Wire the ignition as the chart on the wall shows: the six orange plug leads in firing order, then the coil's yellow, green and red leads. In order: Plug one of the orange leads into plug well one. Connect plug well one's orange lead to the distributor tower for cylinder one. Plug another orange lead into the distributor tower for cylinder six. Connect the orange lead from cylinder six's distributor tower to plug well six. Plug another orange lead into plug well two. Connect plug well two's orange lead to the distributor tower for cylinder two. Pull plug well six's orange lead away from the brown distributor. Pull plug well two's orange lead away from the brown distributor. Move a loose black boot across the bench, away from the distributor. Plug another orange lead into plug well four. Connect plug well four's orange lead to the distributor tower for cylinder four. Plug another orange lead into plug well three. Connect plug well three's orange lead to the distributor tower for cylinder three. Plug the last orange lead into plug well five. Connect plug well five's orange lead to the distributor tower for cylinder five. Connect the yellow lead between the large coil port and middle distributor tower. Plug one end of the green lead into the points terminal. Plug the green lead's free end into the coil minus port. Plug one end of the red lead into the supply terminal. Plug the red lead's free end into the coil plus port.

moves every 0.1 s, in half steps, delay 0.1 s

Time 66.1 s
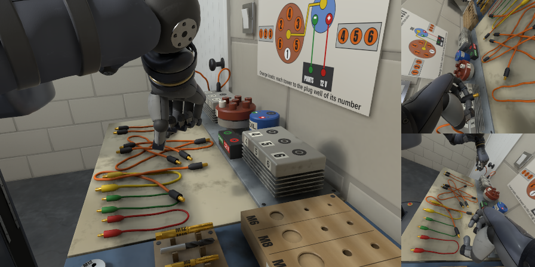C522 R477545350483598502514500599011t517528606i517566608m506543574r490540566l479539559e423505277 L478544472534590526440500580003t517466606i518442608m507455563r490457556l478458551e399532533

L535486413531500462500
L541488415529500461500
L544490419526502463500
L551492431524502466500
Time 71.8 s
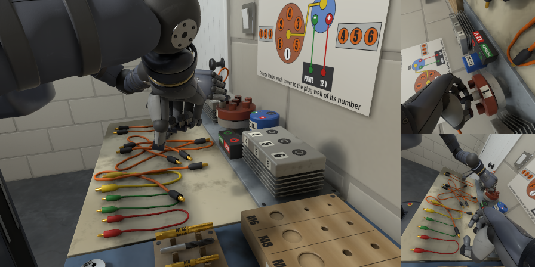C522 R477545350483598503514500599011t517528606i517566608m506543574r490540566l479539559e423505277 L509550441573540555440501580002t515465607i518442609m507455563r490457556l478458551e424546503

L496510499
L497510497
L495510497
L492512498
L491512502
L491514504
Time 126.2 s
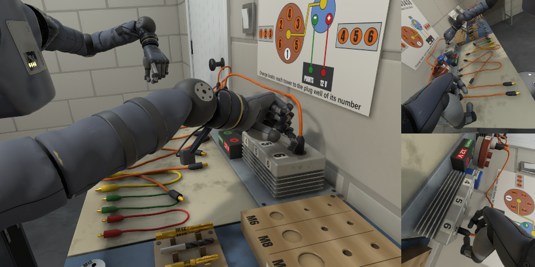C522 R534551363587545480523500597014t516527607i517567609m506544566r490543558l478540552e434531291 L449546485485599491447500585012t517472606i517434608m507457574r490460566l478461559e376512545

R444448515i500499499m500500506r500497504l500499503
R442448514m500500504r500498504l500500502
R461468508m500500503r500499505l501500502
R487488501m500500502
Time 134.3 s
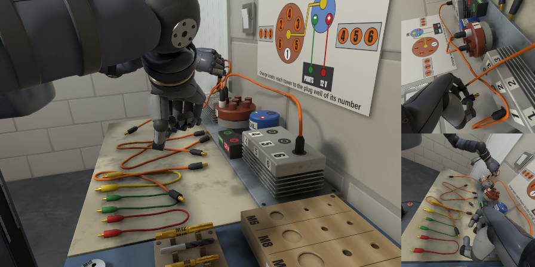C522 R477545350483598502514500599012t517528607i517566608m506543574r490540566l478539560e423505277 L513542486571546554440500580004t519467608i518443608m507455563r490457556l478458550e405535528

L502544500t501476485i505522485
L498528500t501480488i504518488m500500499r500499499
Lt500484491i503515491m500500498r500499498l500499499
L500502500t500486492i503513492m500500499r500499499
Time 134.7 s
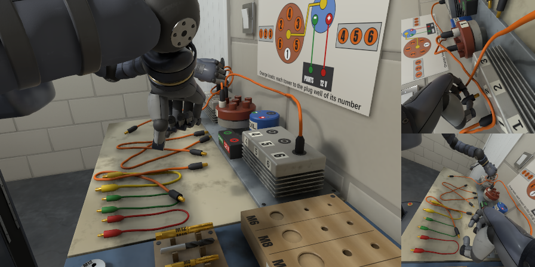C522 R477545351483598502514500599012t517528607i517566608m506543574r490540566l478539560e423505277 L514550486571545554440500580004t519467608i518443609m507455562r490457555l478458550e403537527

hold
Lm500500501r500500501l501501501
hold
hold
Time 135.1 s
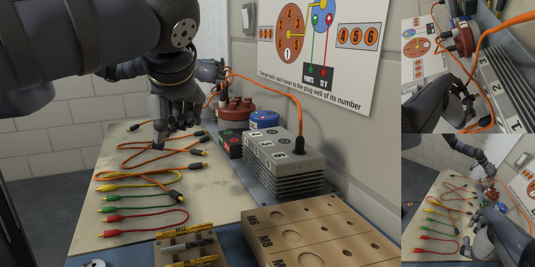C522 R477545350483598502514500599012t517528607i517566608m506543574r490540566l478539560e423505277 L514550486571545554440500580004t519467608i518443609m507455562r490456555l478457550e403538527

hold
hold
hold
hold
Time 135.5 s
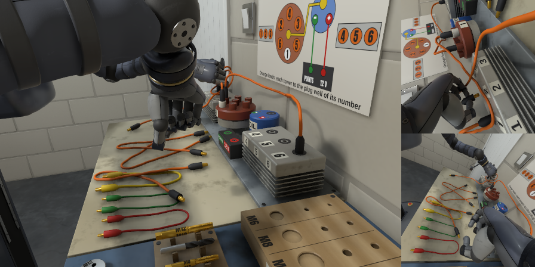C522 R477545350483598502514500599012t517528607i517566608m506543574r490540566l478539560e423505277 L514550486571545554440500580004t519467608i518443609m507455562r490456556l478458551e403538527

hold
hold
hold
hold
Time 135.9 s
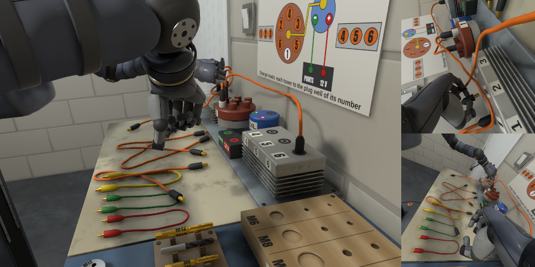C522 R477545351483598502514500599012t517528607i517566608m506543574r490540566l478539560e423505277 L514550486571545554440500580004t519467608i518443609m507455562r490456556l478458551e403538527

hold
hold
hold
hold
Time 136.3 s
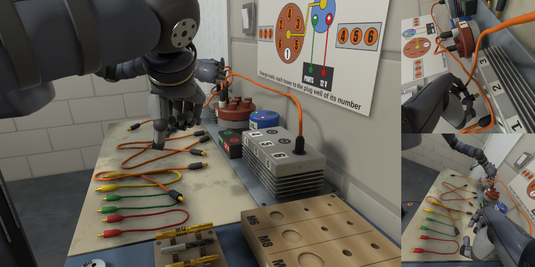C522 R477545351483598502514500599012t517528607i517566608m506543574r490540566l478539560e423505277 L514550486571545554440500580004t519467608i518443609m507455562r490456556l478458551e403538527

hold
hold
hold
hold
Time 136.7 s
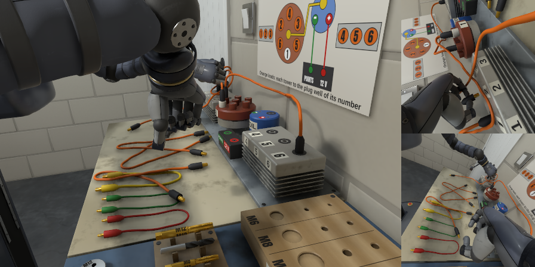C522 R477545351483598502514500599012t517528607i517566608m506543574r490540566l478539560e423505277 L514550486571545554440500580004t519467608i518443609m507455562r490456556l478458551e403538527

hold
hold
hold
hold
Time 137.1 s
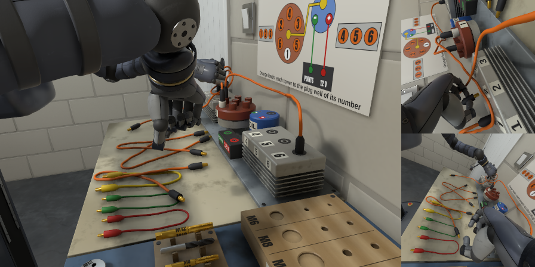C522 R477545351483598502514500599012t517528607i517566608m506543574r490540566l478539560e423505277 L514550486571545554440500580004t519467608i518443609m507455562r490456556l478458551e403538527

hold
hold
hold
L502504500503500495500
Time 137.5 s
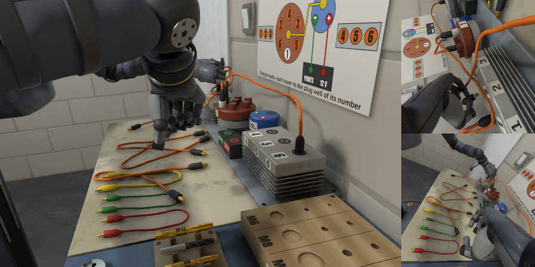C522 R477545350483598502514500599012t517528607i517566608m506543574r490540566l478539560e423505277 L514550486571545554440500580004t519467608i518443609m507455562r490456556l478458551e403538527

L502508500508500491500
L500508500506500493500
hold
hold
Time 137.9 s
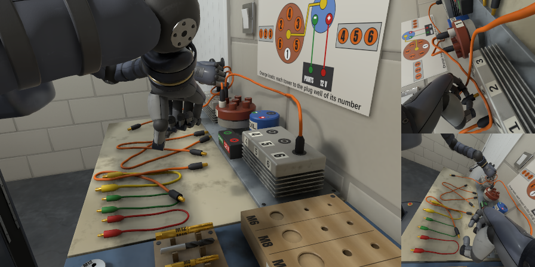C522 R477545350483598502514500599012t517528607i517566608m506543574r490540566l478539560e423505277 L514551486573540555440500580004t519467607i518443609m507455562r490456556l478458551e402540527

hold
hold
L502502500
L502504500
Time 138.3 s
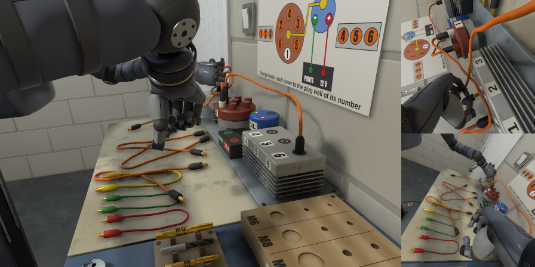C522 R477545350483598502514500599012t517528607i517566608m506543574r490540566l478539560e423505277 L514551486573540555440500580004t519467607i518443609m507455562r490456556l478458551e402540527

L502508500
L500508500
L498506498
L497504495
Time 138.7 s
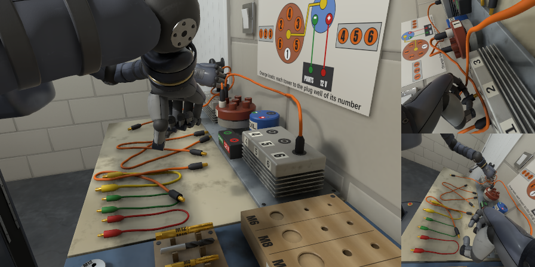C522 R477545351483598502514500599012t517528607i517566608m506543574r490540566l478539560e423505277 L514552486573540555440500580004t519467607i518443609m507455562r490456556l478458551e402540526

L495504495
L497504497
L498506498t501485492i503514491
L498508498t501483490i504516489
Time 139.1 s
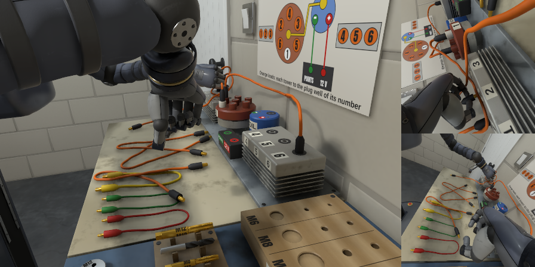C522 R477545350483598502514500599012t517528607i517566608m506543574r490540566l478539560e423505277 L514553486573540555440500580004t518467607i518443609m507455562r490456556l478458551e401541526

Lt501481489i504518488
Lt502479487i505520486
Lt502476485i505522484
Lt503475483i506524481
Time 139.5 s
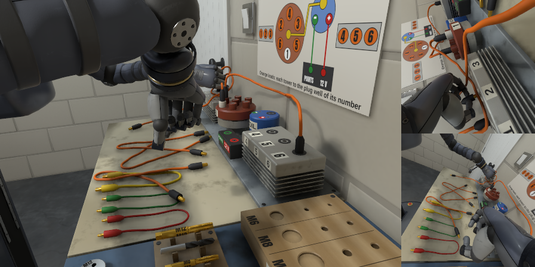C522 R477545350483598502514500599012t517528607i517566608m506543574r490540566l478539560e423505277 L514553486573540555440500580004t518467607i518442610m507455562r490456556l478458551e401541526

hold
hold
hold
L497510495
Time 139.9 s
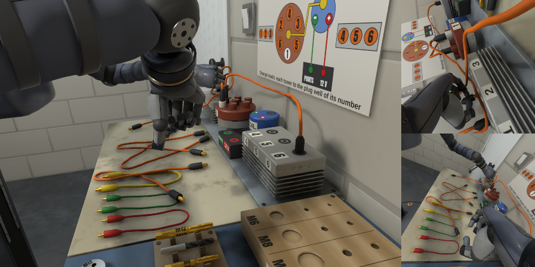C522 R477545351483598502514500599012t517528607i517566608m506543574r490540566l478539560e423505277 L514553486573540555440500580004t518467608i518443610m507455562r490456556l478458551e401541526

L495514493
L493516494
L491518496
L492520500
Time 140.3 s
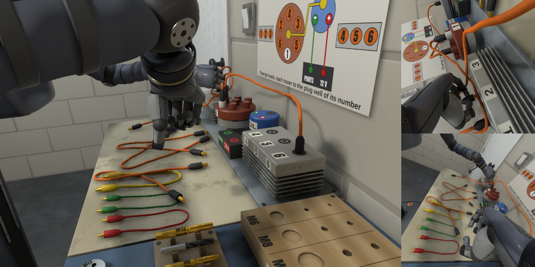C522 R477545350483599502514500599012t517528607i517566608m506543574r490540566l478539560e423505277 L513553485574539555440500580003t517467608i518442610m507455562r490456556l478458551e401541526

L495522503
L499526504
L500528502
L498528500
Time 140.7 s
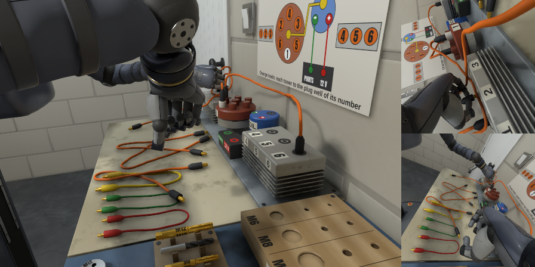C522 R477545350483599502514500599012t517528607i517566608m506543574r490540566l478539560e423505277 L513553486574539555440501580003t517466607i518442610m507455562r490456556l478458551e401542526

L497530497
L494532499
L494530501
L493520503
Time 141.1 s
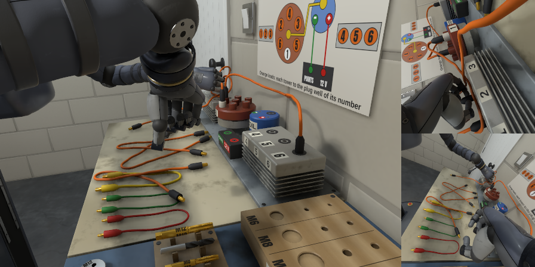C522 R477545350483598502514500599012t517528607i517566608m506543574r490540566l478539560e423505277 L513555485574539555440501580003t516466607i518442610m507455562r490456556l478458551e400542525

L493520505
L495520503
L498520502
hold
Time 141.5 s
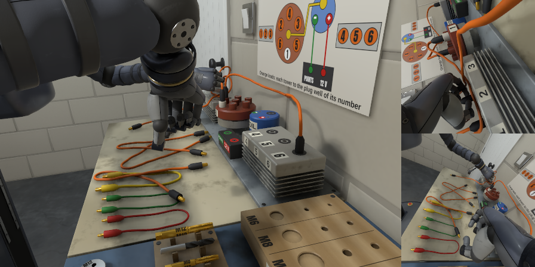C522 R477545350483598502514500599012t517528607i517566608m506543574r490540566l478539560e423505277 L513555485574539555440501580003t516466607i518442610m507455562r490456556l478458551e400542525

hold
hold
L498512500
L499504496
L497504497
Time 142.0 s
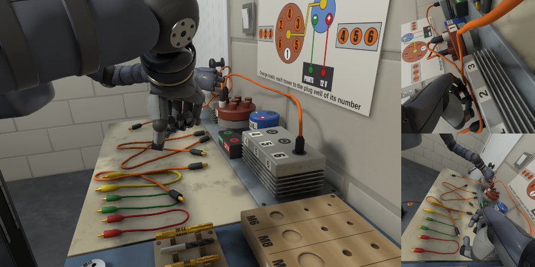C522 R477545350483598502514500599012t517528607i517566608m506543574r490540566l478539560e423505277 L513555485573540555440501580003t517466607i518442610m507455562r490456556l478458551e401542525

L492506498
L491508502
L493510505
L497512503
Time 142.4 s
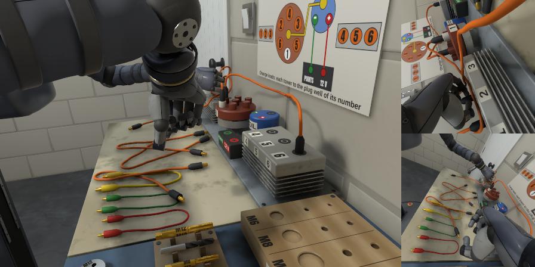C522 R477545350483598502514500599012t517528607i517566608m506543574r490540566l478539560e423505277 L513555485574540555440501580003t517466607i518442610m507455562r490456556l478458551e400542526

L502514502
L500514500
L498516498
L495518497
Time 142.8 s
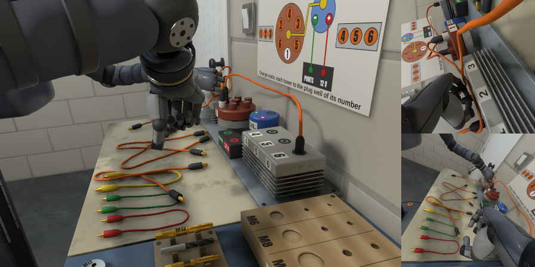C522 R477545350483599502514500599012t517528607i517566608m506543574r490540566l478539560e423505277 L513555485574539555440501580003t517466607i518442610m507455562r490456556l478458551e400543525

L492518500
L491518502
L493520505
L495520505
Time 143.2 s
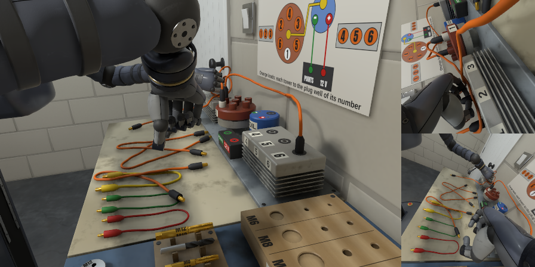C522 R477545350483598502514500599012t517528607i517566608m506543574r490540566l478539560e423505277 L513555485574539555440501580003t517466607i518442610m507455562r490456556l478458551e400543525

L497518503
L498518502
hold
hold
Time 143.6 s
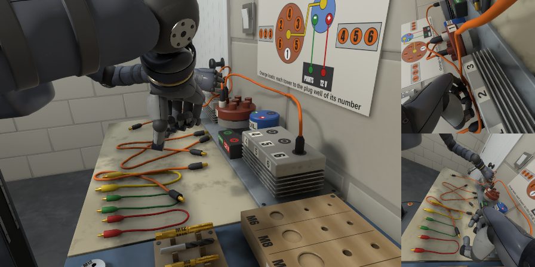C522 R477545350483598502514500599012t517528607i517566608m506543574r490540566l478539560e423505277 L513556486574539555440501580003t517466607i518442610m507455562r490456556l478458551e400543525

hold
L496508501t504475483i506525481
L496504501t503480488i504519485m500501503r500501501l500501501
L496502501t502493495i502505493m500502507r500501504l501502505
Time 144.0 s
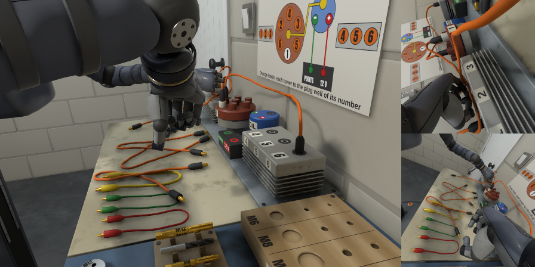C522 R477545350483598502514500599012t517528607i517566608m506543574r490540566l478539560e423505277 L513556485574540555440501580003t517466607i518442610m507455562r490456556l478458551e400543525

L494500501t501504499i500494497m500501506r500504507
L483492492t501507501i499492498m500501508r500502507l501501507
L472480480t500509502i499493499m500500506r500501505
L465468474t500504500i499494500r500500502
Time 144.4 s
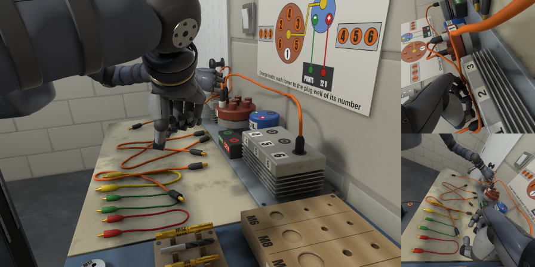C522 R477545351483598502514500599012t517528607i517566608m506543574r490540566l478539560e423505277 L511555485573540555440500580009t518470607i518435607m507457572r490460564l479461558e399542526

L460460469i499497500r500500502
L452450465i499500500
L451448463i500502500
L468466477
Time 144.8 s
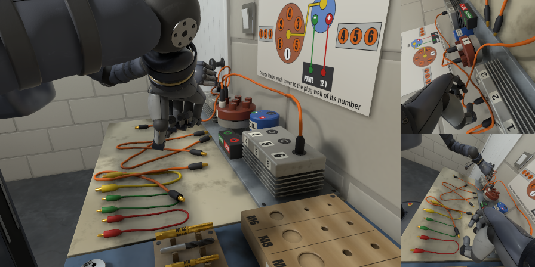C522 R477545351483598502514500599012t517528607i517566608m506543574r490540566l478539560e423505277 L501545477573540555440500580014t518473607i517432607m507456574r490460566l479460559e399541527

hold
L500500500
hold
L496500499500502502500
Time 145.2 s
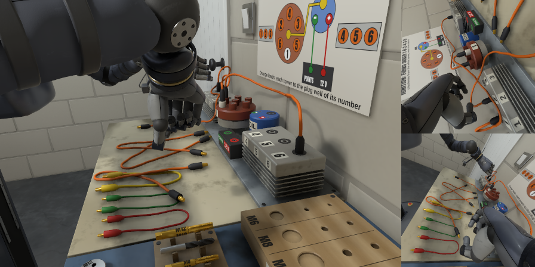C522 R477545351483598502514500599012t517528607i517566608m506543574r490540566l478539560e423505277 L499542475573540555440500580013t518473606i517433607m507456574r490460566l479460559e400541527

L476498499490508516500
L451496498479516530500
L441494500476518538500
L439494499475520540500
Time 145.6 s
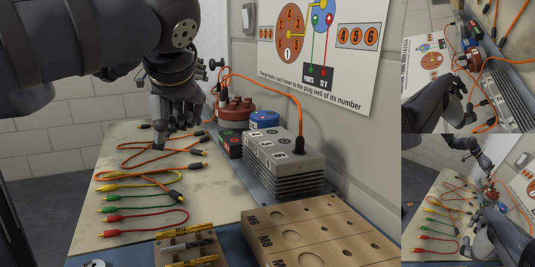C522 R477545350483598502514500599012t517528607i517566608m506543574r490540566l478539560e423505277 L492543475570556545447499584013t518473606i517433607m507456574r490460566l479460559e396533533

L441492498477520542500
L444494496479520542500
L444494496481520543500
L444496496480518545500
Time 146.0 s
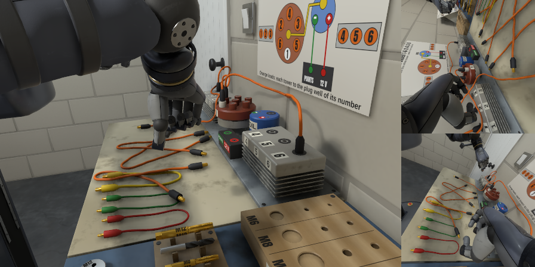C522 R477545350483598502514500599012t517528607i517566608m506543574r490540566l478539560e423505277 L480542473557578527458499591013t518473606i517433607m507456574r490460566l479460559e392525538

L444502496482518545500
L446510497484520546500
L446522495486520546500
L446534495488518547500
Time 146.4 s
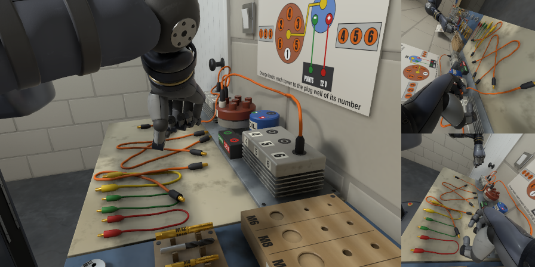C522 R477545351483598502514500599012t517528607i517566608m506543574r490540566l478539560e423505277 L465544472527596508474500596013t518473606i517433607m507456574r490460566l479460559e391520540

L446544495490516549500
L448552495492516549500
L448558495492516547500
L452562494493514543500
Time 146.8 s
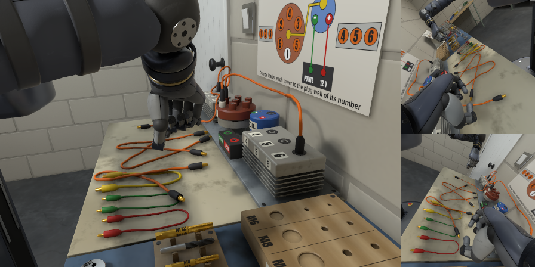C522 R477545351483598502514500599012t517528607i517566608m506543574r490540566l478539560e423505277 L452554470492600499486500599013t518473606i517433607m507456574r490460566l479460559e393524538

L460564494496514540500
L471566494496514538500e521528480
L484568497495512532500
L494568499495510525500
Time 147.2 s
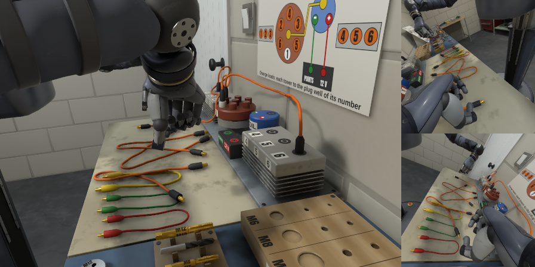C522 R477545351483598502514500599012t517528607i517566608m506543574r490540566l478539560e423504277 L444566469466594497496501600013t518473606i517433607m507456574r490460566l479460559e396529535

L496544499497506514500
hold
hold
hold
